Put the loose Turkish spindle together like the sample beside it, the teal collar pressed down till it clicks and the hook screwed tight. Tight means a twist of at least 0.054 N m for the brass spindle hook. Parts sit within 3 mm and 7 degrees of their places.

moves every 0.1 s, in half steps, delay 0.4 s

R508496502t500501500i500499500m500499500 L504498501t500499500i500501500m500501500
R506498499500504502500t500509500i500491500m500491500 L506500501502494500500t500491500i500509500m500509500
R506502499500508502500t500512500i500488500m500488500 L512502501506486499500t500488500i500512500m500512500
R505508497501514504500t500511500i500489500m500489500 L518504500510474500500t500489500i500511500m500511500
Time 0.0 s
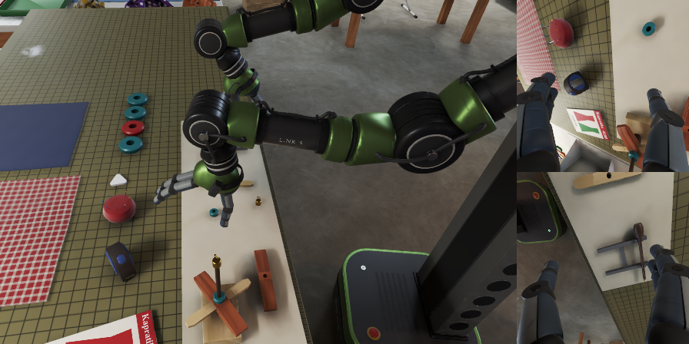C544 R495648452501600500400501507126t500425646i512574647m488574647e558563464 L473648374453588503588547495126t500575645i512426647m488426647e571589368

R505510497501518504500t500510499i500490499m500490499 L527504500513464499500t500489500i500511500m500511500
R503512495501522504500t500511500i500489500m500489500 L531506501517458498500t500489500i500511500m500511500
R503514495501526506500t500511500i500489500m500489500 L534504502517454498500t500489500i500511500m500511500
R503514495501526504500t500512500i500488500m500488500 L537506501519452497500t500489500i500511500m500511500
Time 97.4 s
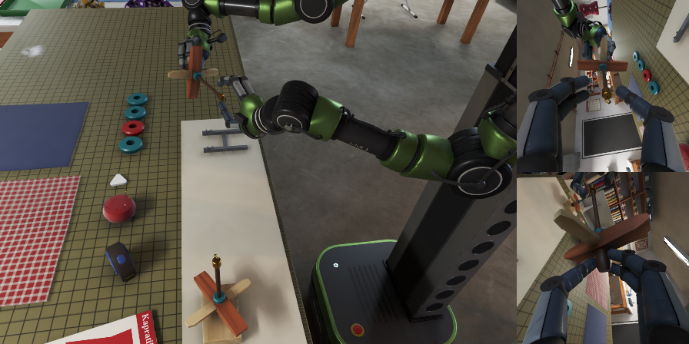C544 R460622471490510401470405493013t500484645i512515645m488513646e542584500 L485618435440508579485597479038t500528646i512473646m488473646e604611375

L504496499584492385500
L505496497583492387500
L505494497585490387500
L503494497585490387500
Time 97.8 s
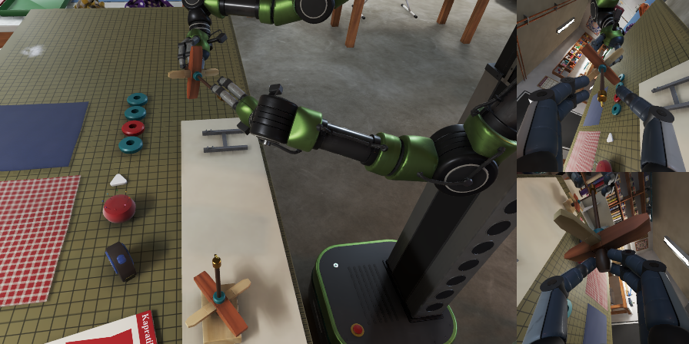C544 R460622471490510401470405493013t500484645i512515645m488513646e542584500 L486618436440508580552580531038t500528646i512473646m488473646e596609374

L503496497585490387500
L501496496585490387500
L503498497585490387500
L503498497579490396500
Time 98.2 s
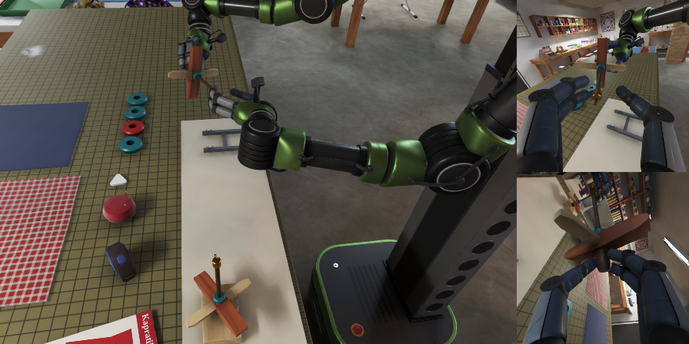C544 R460622471490510401470405493013t500484645i512515645m488513646e543584500 L486618436441508580581513558038t500528646i512473646m488473646e592608373

L503498497566492415500
L503498497545494441500
L503496497526496469500
hold
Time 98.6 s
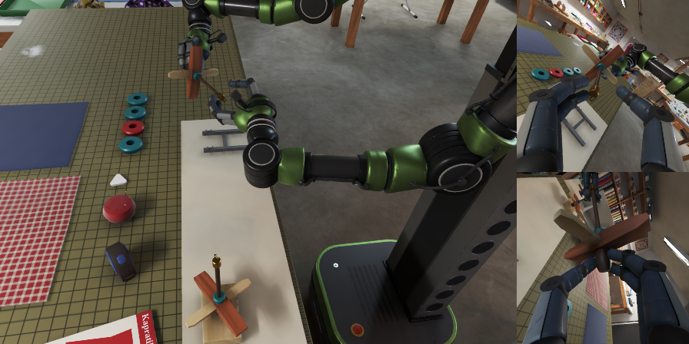C544 R460622471490510401470405493013t500484645i512515645m488513646e543584500 L486617436441508581561439551038t500528646i512473646m488473646e593608374

hold
hold
hold
L497506495503502503500
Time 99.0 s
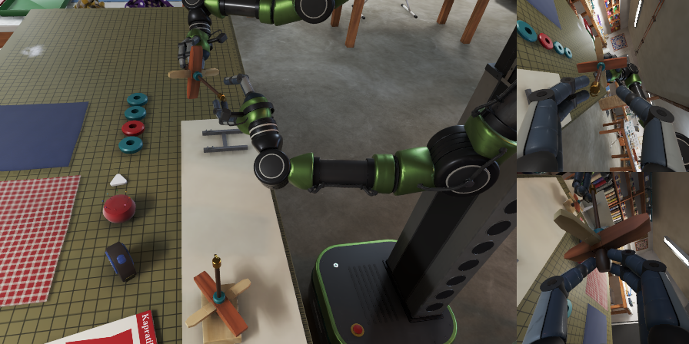C544 R460622471490510401470405493013t500484645i512515645m488513646e542584500 L486617435442507581529409529038t500528646i512473646m488473646e597610374

L492514490507506506500
hold
hold
L499502496
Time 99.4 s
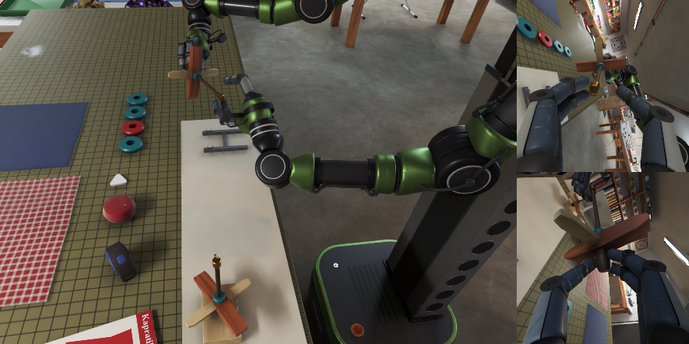C544 R460622471490510401470405493013t500484645i512515645m488513646e542584500 L486617435441507581528408528038t500528646i512473646m488473646e598610374

hold
L502498499
hold
hold
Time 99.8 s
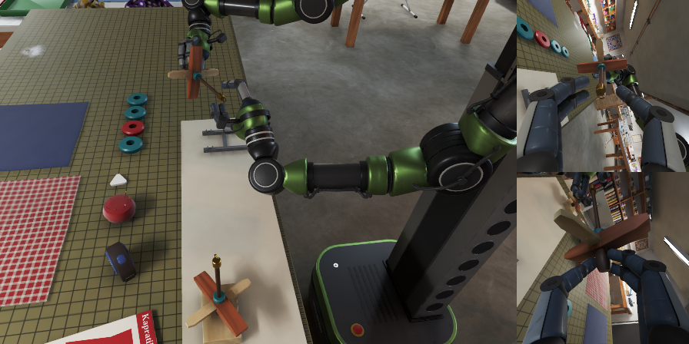C544 R460622471490510401470405493013t500484645i512515645m488513646e542584500 L484619434443503582530408524038t500528646i512473646m488473646e594608374

hold
Lt500495500i500504501m500504501
hold
Lt500494500i500504500m500505500
Lt500494500i500506500m500506500
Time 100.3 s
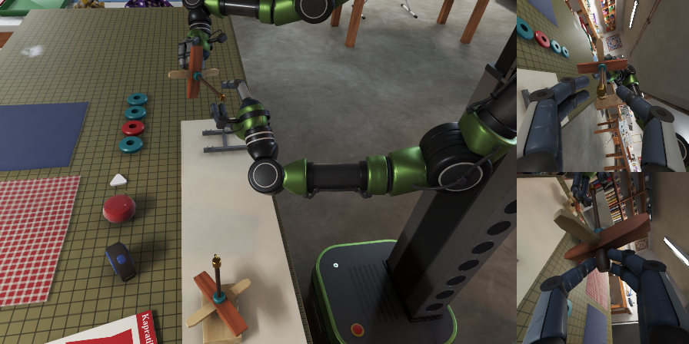C544 R460622471490510401470405493013t500484645i512515645m488513646e542584500 L484619434443503582530408524038t500528646i512473646m488473646e593608374

Lt500495500i500506500m500506500
Lt500494500m500506500
Lt500494500i500506500m500506500
Lt500495500i500506500m500506500
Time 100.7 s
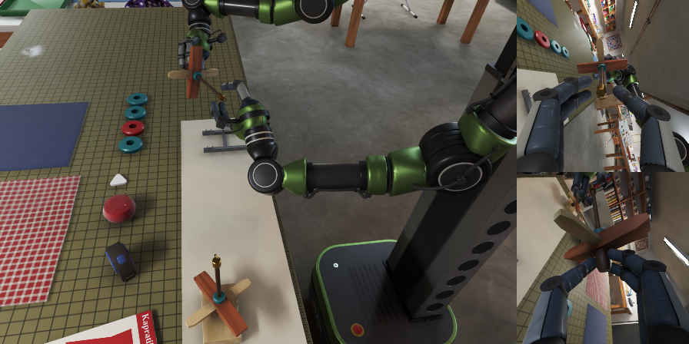C544 R460622471490510401470405493013t500484645i512515645m488513646e542584500 L484619434443503582530408524030t500523646i512476647m488477647e593608374

Lt500494500i500506500m500506500
Lt500494500i500506500m500506500
Lt500494500i500506500m500506500
Lt500494500i500506500m500506500
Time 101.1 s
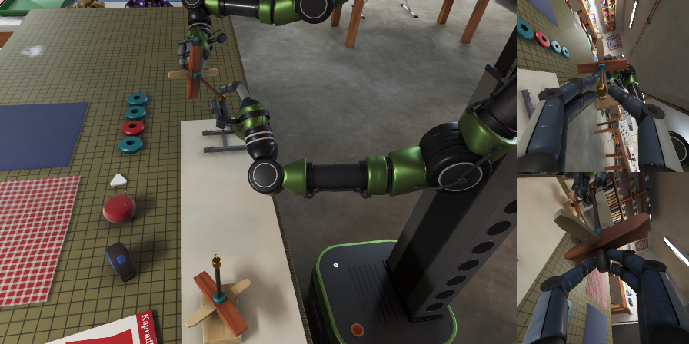C544 R460622471490510401470405493013t500484645i512515645m488513646e542584500 L484619434443503582530408524015t500516646i512483647m488484647e593608374

L502498499487502518500t500498499i500502499m500502499
L502500499467502550500t500495497i500504498m500504498
L502500499445504583500t500492495i500506496m500507496
Rt500517493 L502500499427506606500t500491496
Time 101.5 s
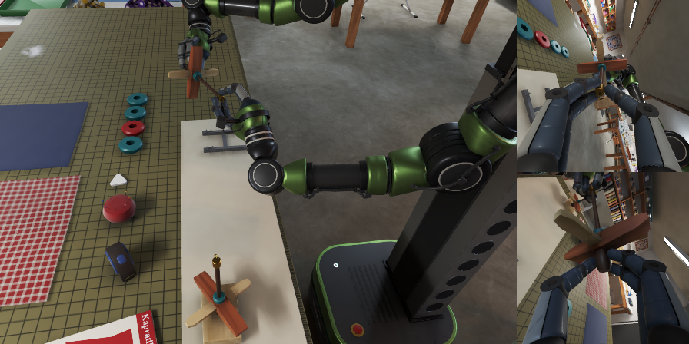C544 R460622471490510401470405493013t500484645i512515645m488513646e542584500 L484619434443503582530408524004t500510646i512488647m488489648e593608374

Rt500519491i500486494m500486494 L502500499418506618500t500491496i500507497m500508497
Rt500516494i500488496m500489496 L505500497415506621500i500506498m500507497
L505500497414506623500
Rt500515494 L503498497414508623500
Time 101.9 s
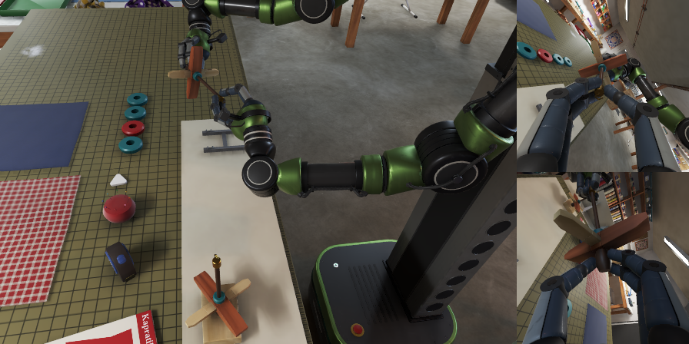C544 R460622471490510401470405493013t500484645i512515645m488513646e542584500 L484619434443503582554426540001t500509645i512490646m488490647e591607374

Rm500488495 L503500497412508625500
L503500497412506625500
L503500497412506625500
L503500497414504625500
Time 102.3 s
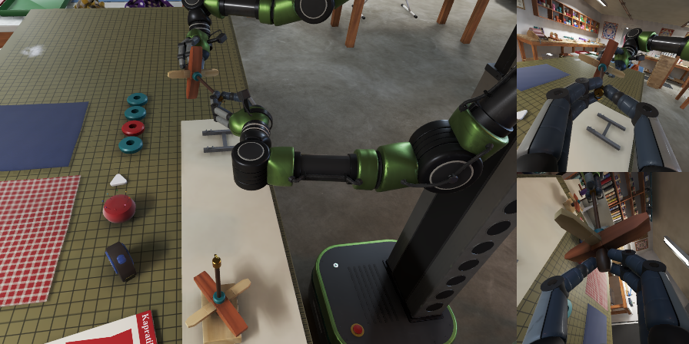C544 R460622471490510401470405493013t500484645i512515645m488513646e543584500 L484619435443503582582498557001t500508645i512491646m488490647e588606373

L501498496414504625500
L501498496414504625500
L501498496414504625500
L501498496414504625500
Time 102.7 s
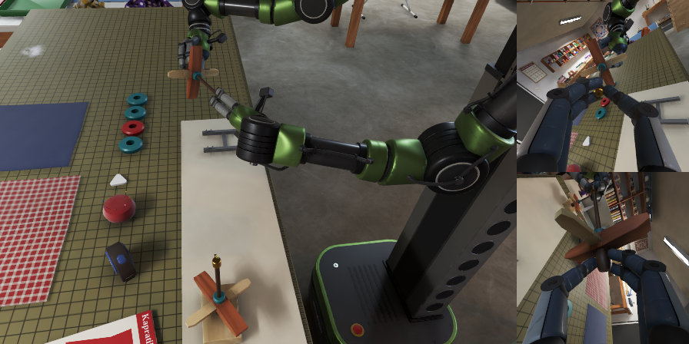C544 R460622471490510401470405493013t500484645i512515645m488513646e542584500 L484620435444504583558573536001t500508645i512491646m488491647e591608374

L503498497414504625500
L503496497414504625500
L503496497417504622500
L502496499422504617500
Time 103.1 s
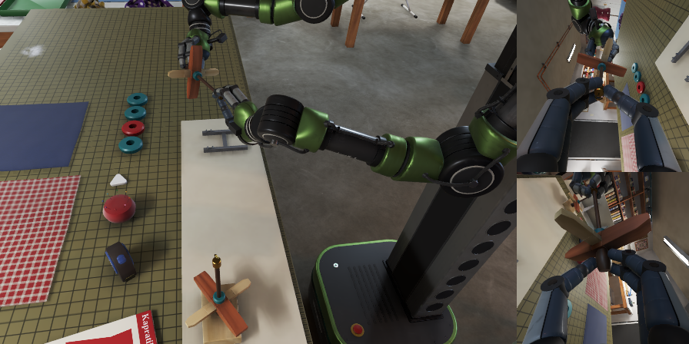C544 R460622471490510401470405493013t500484645i512515645m488513646e542584500 L484620434444503582494600492000t500508645i512491646m488491647e600610375

L504498499438502594500
L504498501460500560500
L504498499
hold
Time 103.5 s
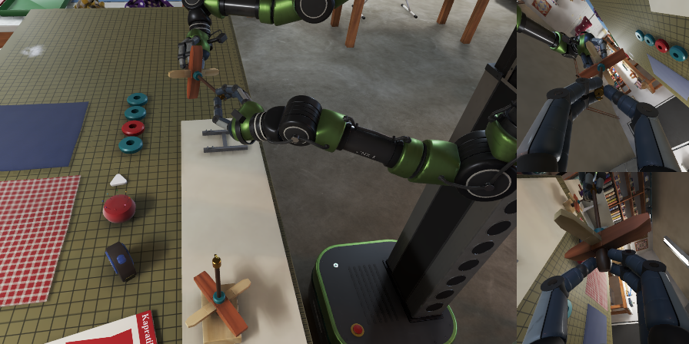C544 R460622471491510401470405493013t500484645i512515645m488513646e542584500 L483620434444504583436560453000t500508645i512491646m488491647e609612374

hold
hold
Lt500492497i500505498
Lt500499498i500500499m500501498
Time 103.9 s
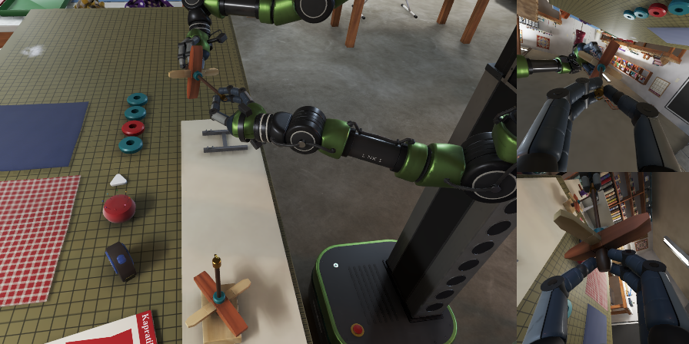C544 R460622471491510401470405493013t500484645i512515645m488513646e542584500 L483620434443504582421524444000t500508645i512491646m488491647e612613374

Lt500511500i500489500m500490500
Lt500519500i500483500m500483500
Lt500519501i500482501m500483501
Lt500512501i500488501
Li500495500m500495500
Lt500501500i500499500
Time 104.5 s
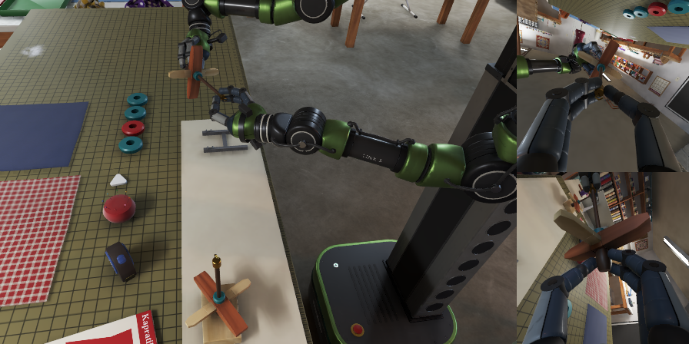C544 R460622471491510401470405493013t500484645i512515645m488513646e542584500 L483620434443504582421523444004t500510644i512489646m488489646e613613374

L504498499503500497500
L504498499522500470500
L507498498543498441500
R504498499 L506496499563496411500
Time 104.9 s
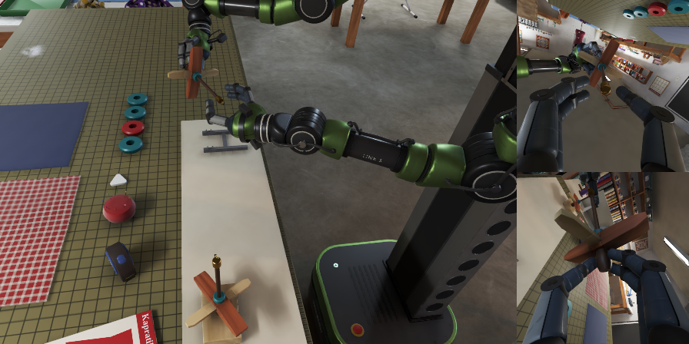C544 R460622471490510401470405493013t500485645i512515646m488513646e542584500 L484620434443504582421524444038t500528646i512473646m488473647e613613374

R504498499498498500500 L508496500571494394500
L508494502578494385500
R504496499498496500500 L510494502578492383500
R503498497499496498500 L510494502579492381500
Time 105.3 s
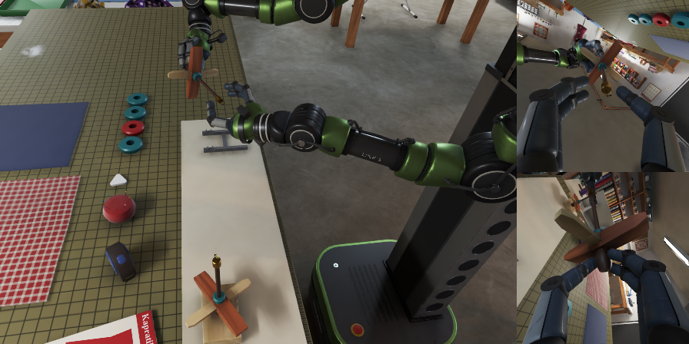C544 R460622471490510401470405493013t500485645i512515646m488513646e542584500 L484620434443503582428545448038t500528645i512473646m488473647e612613374

R503496497497496497500 L510494502579492381500
L510492502581492382500
R503496497496496499500 L510492502582492384500
L510492502584492385500
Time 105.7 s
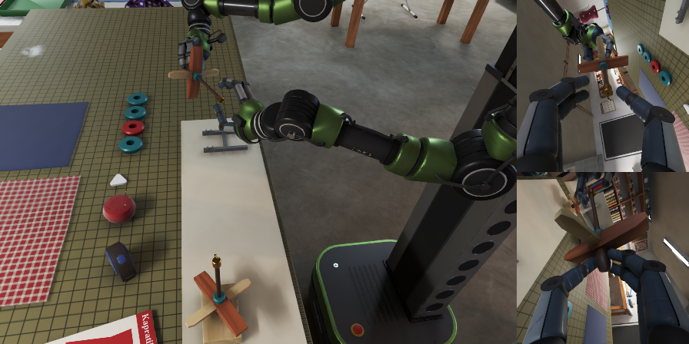C544 R460622471492509401470405494013t500485645i512515646m488513646e542583500 L485619434441504581474594477038t500528645i512473646m488473647e607612375

R504496499 L508494502584492385500
L506494501584492385500
L504494501583492387500
L502496499585492387500
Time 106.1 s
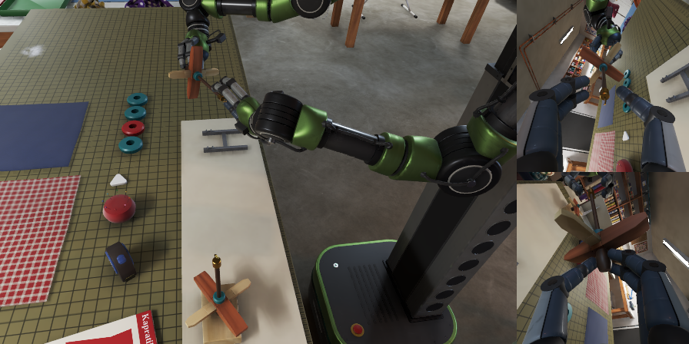C544 R460622471494508400469405495013t500485645i512515646m488513646e540581501 L486618435440506580538590521038t500528645i512473646m488473647e599610375

L502496499585490387500
L503496497587490388500
L503496497587490388500
L503496497587490388500
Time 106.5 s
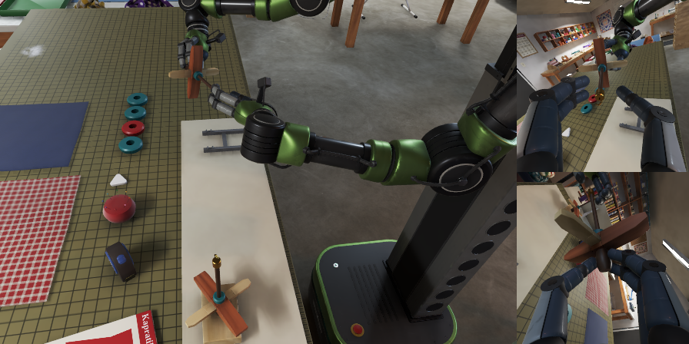C544 R460622471495507400469405495013t500485645i512515646m488513646e539580501 L486618436440508580577533554038t500528645i512473646m488473647e593608374

Ri500487495 L500496498584490391500
L500496498572492407500
L502498499557494428500
L503498497536496455500
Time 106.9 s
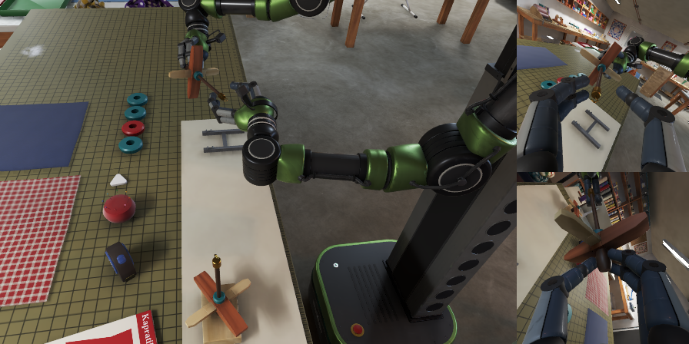C544 R460622471495507400469405495013t500485645i512515646m488513646e539580501 L486617436440507580570456556038t500528645i512473646m488473647e593608373

hold
hold
hold
hold
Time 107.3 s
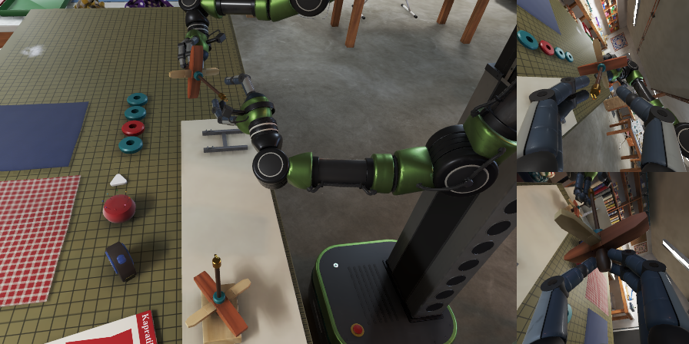C544 R460622471495507400469405495013t500485645i512515646m488513646e539580501 L486617436441507580533411532038t500528645i512473646m488473647e597609374

L499506494503502505500
L496512491507506506500
L496512491507506506500
L498506493505504503500
hold
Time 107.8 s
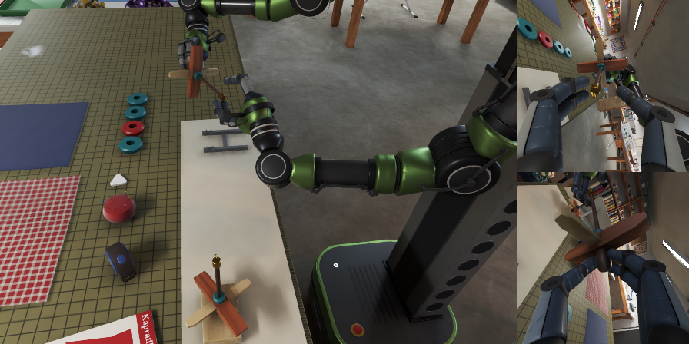C544 R460622471495507400469405495013t500485645i512515646m488513646e539580501 L486617435441507580528408528038t500528645i512473646m488473647e598610374

hold
hold
Lt500496500i500504500m500504500
Lt500495500m500505500
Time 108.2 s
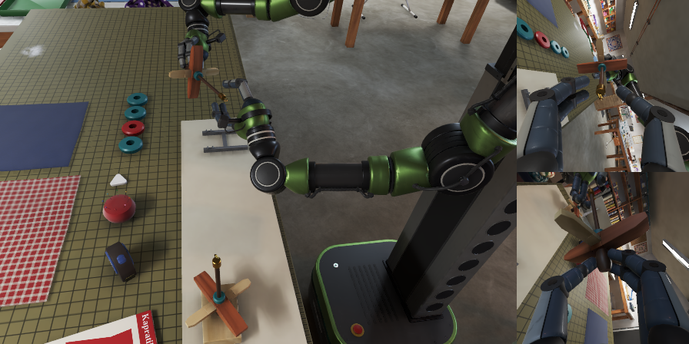C544 R460622471495507400469405495013t500485645i512515646m488513646e539580501 L485619435443503582531408524038t500528645i512473646m488473647e594609374

Li500505500m500505500
Lt500495500i500505500m500505500
Lt500495500i500505500m500505500
Lt500495500i500505500m500505500
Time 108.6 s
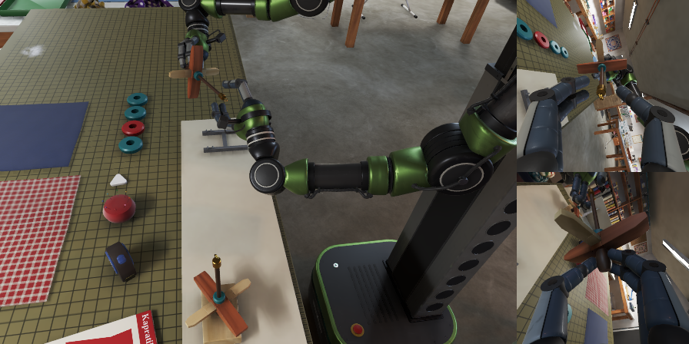C544 R460622471495507400469405495013t500485645i512515646m488513646e539580501 L485619434443502582531408524037t500528645i512473646m488473647e594609374

Lt500495500i500505500m500505500
Lt500495500i500505500m500505500
Lt500495500i500505500m500505500
Lt500495500i500505500m500505500
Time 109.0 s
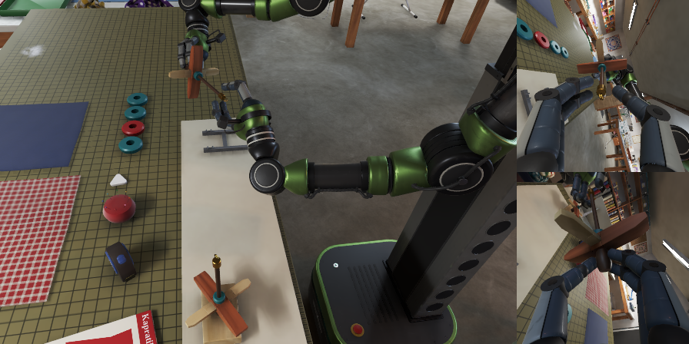C544 R460622471495507400469405495013t500485645i512515646m488513646e539580501 L485619434443502582531408524027t500522645i512479646m488478647e594609374

Lt500495500i500505500m500505500
Lt500495500i500505500m500505500
Lt500495500i500505500m500505500
Lt500501500i500505500m500501500
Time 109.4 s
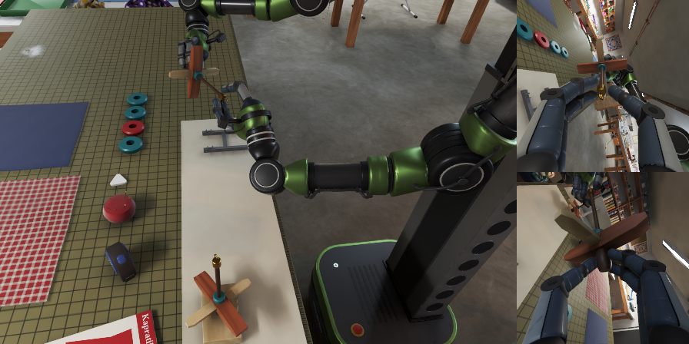C544 R460622471495507400469405495013t500485645i512515646m488513646e539580501 L485619434443502582531408524014t500516645i512485646m488485647e594609374

Lt500498499i500501499m500502499
Lt500494497i500502498m500505497
Lt500490496i500504498m500507497
Li500505498
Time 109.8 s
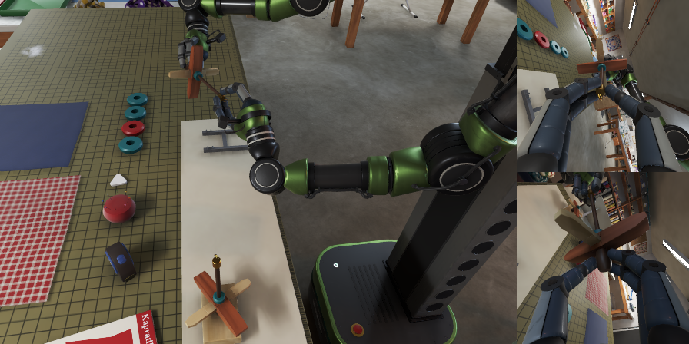C544 R460622471495507400469405495013t500485645i512515646m488513646e539580501 L485619434443502582531408524005t500511646i512489647m488489647e594609374

L502498499497500505500
L504500499477500534500m500507497
L505500497455502567500m500508497
L503502497433504597500
Rt500517493i500485493m500487495 L503502497421506612500
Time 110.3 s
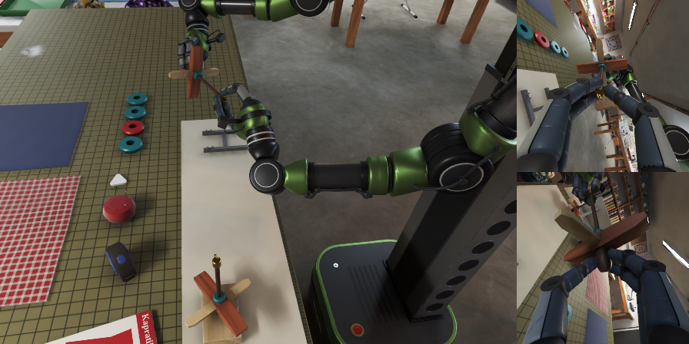C544 R460622471495507400469405495013t500485645i512515646m488513646e539580501 L485619435443502582531408524001t500509645i512492646m488490647e594609374

R502498499t500519491i500483492m500485494 L503502497415506619500
Rt500517493i500485493m500487495 L503500497414506623500
Rt500516493i500486494m500488495 L503500497414506623500
L503500497412504623500
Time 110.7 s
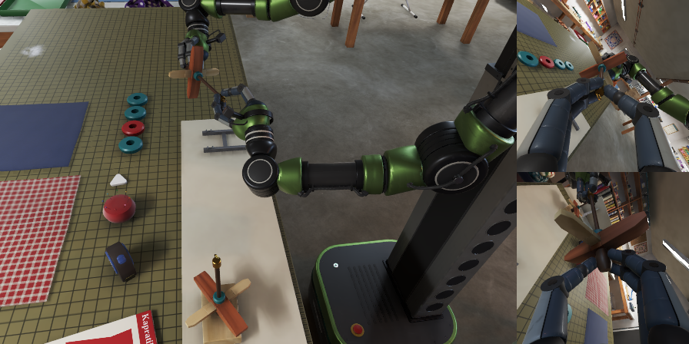C544 R460622471495507400469405495013t500485645i512515646m488513646e539580501 L485619435442502582560433544001t500509645i512492646m488490646e591607374

Rt500515494i500487494m500489496 L503500497412504623500
L503500497412504625500
L503500497412504625500
L503500497412502625500
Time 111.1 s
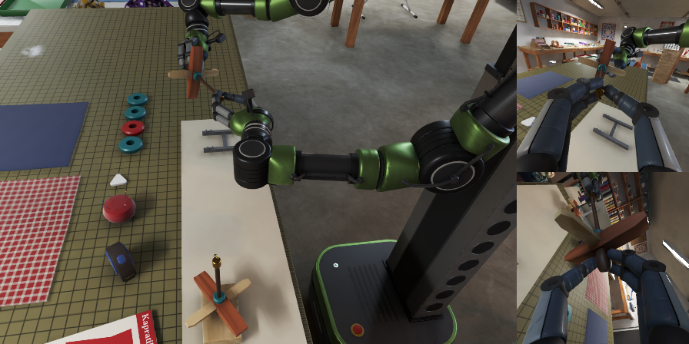C544 R460622471495507400469405495012t500485645i512515645m488513646e539580501 L485620435443502582582509557001t500509645i512492646m488490646e588606373

L503498497412502625500
L503498497412502625500
L503496497412502625500
L503496497414502625500
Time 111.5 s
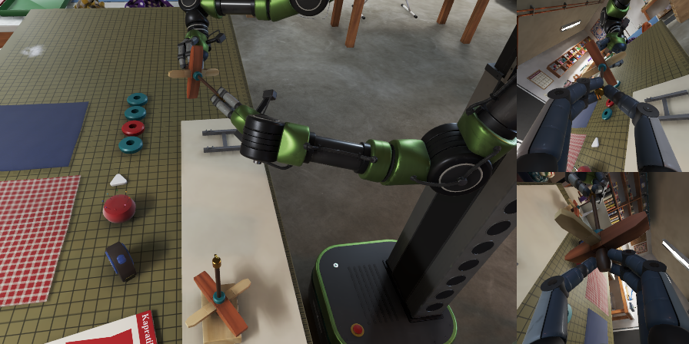C544 R460622471495507400469405495012t500485645i512515645m488513646e539580501 L485620435443502582556574537001t500509645i512492646m488490646e593608374

L501496494414502625500
L503496497414502623500
L503498497418502618500
Rt500517493i500485494m500487495 L505496497426502609500
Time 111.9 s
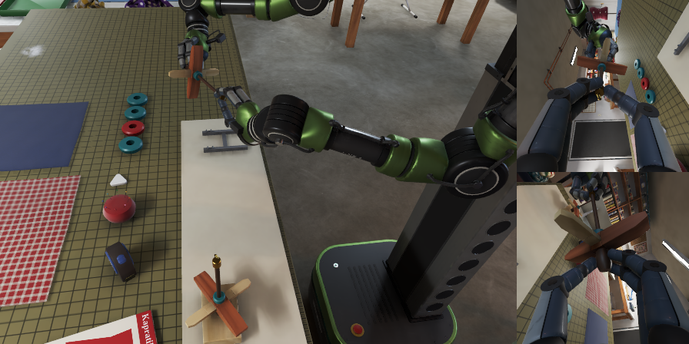C544 R460622471495507400469405495012t500485645i512515645m488513646e539579501 L485620435443503582493599492001t500509645i512492646m488490646e602611375

Rt500516493i500486494m500488495 L506498499448502578500
Rt500515494i500487495m500489496
Rt500516493i500486494m500488495
Rt500518492i500484493m500486494
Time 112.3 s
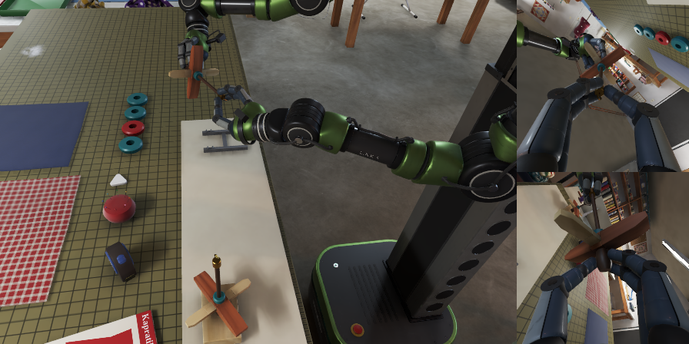C544 R460622471495507400469405495012t500485645i512515645m488513646e539579501 L484620434443503582431552450001t500509645i512492646m488490646e611613374

Rt500521490i500482492m500484493
Ri500481492m500483493 L503498497
hold
Rt500521490
